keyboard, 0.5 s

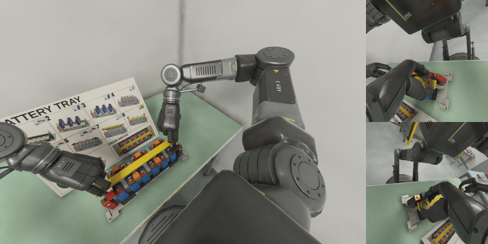R -18 405 293, 0 100 0, -7 0 -100, 23, tips 15 28 124, 24 66 125, 6 66 125, -10 40 60, -21 40 55. L -237 404 96, 0 100 0, -99 0 17, 23, tips 16 -27 124, 24 -65 125, 6 -64 125, -10 -40 61, -21 -40 55. Base. Head -42 45. Camera 530, 3 74 67, 100 -4 0

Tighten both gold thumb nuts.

R> d1 s1 e50 x15 thumb -1 -7 2 index 1 4 2 middle 0 3 2 ring 0 1 0 little -1 0 -1 L> d1 e47 x15 thumb 0 7 2 index 0 -3 1 middle 0 -3 2 ring 0 0 -2 little -1 0 0
